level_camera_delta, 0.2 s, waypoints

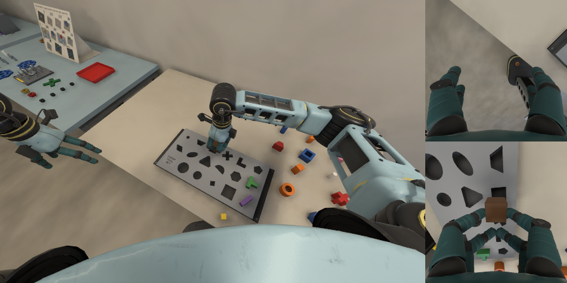R 29 471 294, 0 100 -1, 54 0 84, 28, tips 19 -22 130, 19 22 131, -19 7 126, -19 -7 126. L -435 397 201, 0 100 0, 99 0 13, 112, tips 19 66 131, 19 -66 131, -19 -66 131, -19 66 131. Base. Camera 561, 0 83 55, 100 0 0

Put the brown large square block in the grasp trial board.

R500499500500501500486t500511496i500482494m500498499r500502499 L500500500500500500500 B513486562
